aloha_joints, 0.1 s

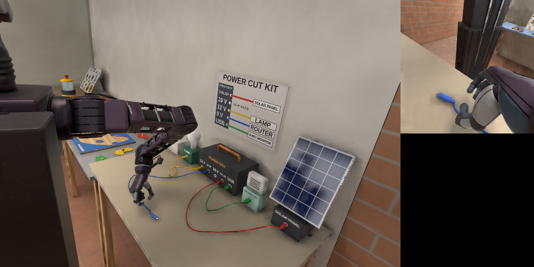R joints 68 69 -117 102 -73 75 88, 205 -318 43, -38 -33 -86, -60 80 -4, 12, tips 14 22 90, 14 57 92, 6 36 62, -9 34 55, -18 33 50. Torso joints 784. Base. Camera -529 -227 639, 86 -34 -37, -34 -94 8
[1.188, 1.197, -2.043, 1.787, -1.277, 1.307, 1.543, 0.15, 0.014, 0.022, 0.090, 0.014, 0.057, 0.092, 0.006, 0.036, 0.062, -0.009, 0.034, 0.055, -0.018, 0.033, 0.050, 0.784, 0.000, 0.000, 0.000]

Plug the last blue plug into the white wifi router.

[1.174, 1.191, -2.040, 1.771, -1.248, 1.298, 1.551, 0.14, 0.014, 0.022, 0.090, 0.014, 0.057, 0.091, 0.006, 0.036, 0.063, -0.009, 0.034, 0.055, -0.018, 0.033, 0.050, 0.784, 0.000, 0.000, 0.000]
